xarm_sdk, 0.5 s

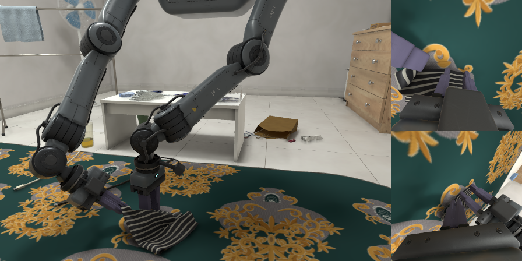R 448 -121 194, -35 62 -70, -84 12 53, 2. L 387 -68 161, 0 -1 -100, -99 15 0, 33. Base. Camera 977 233 584, -92 -26 -29, -27 96 -1
right.set_servo_cartesian([447.5, -120.9, 193.6, 142.7, 28.9, -118.1])
right.set_gripper_position(21)
left.set_servo_cartesian([387.2, -67.5, 160.7, -179.8, -0.3, -98.7])
left.set_gripper_position(296)
base.move(0.0, 0.0, 0.0)

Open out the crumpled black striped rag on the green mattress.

right.set_servo_cartesian([447.4, -121.2, 194.2, 142.6, 28.9, -118.1])
right.set_gripper_position(9)
left.set_servo_cartesian([391.5, -68.0, 159.5, -179.8, -0.3, -98.7])
left.set_gripper_position(232)
base.move(0.2, -0.2, 0.0)
